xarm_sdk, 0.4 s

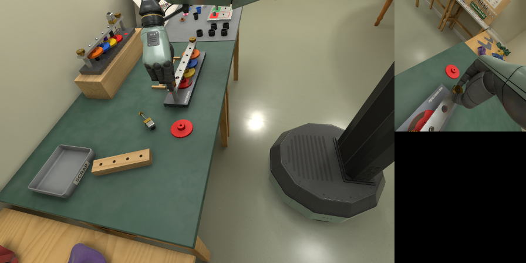R 696 185 917, 1 1 -100, -19 98 0, 10, tips 20 36 149, 21 76 150, 8 54 76, -13 52 67. Base. Camera 450 665 1310, 24 -58 -78, -97 -20 -15
arm.set_servo_cartesian([696.3, 184.8, 917.2, 179.8, 0.3, -168.9])
arm.set_gripper_position(77)
arm.move_thumb(20.3, 35.6, 149.2)
arm.move_index(20.8, 76.5, 150.0)
arm.move_middle(8.4, 53.8, 76.0)
arm.move_ring(-13.4, 51.8, 67.2)
base.move(0.0, 0.0, 0.0)

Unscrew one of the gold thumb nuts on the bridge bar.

arm.set_servo_cartesian([696.7, 185.5, 916.9, 179.7, 0.0, -169.1])
arm.set_gripper_position(106)
arm.move_thumb(20.6, 32.5, 149.4)
arm.move_index(20.8, 79.9, 150.1)
arm.move_middle(8.3, 53.4, 76.3)
arm.move_ring(-13.4, 51.8, 67.1)
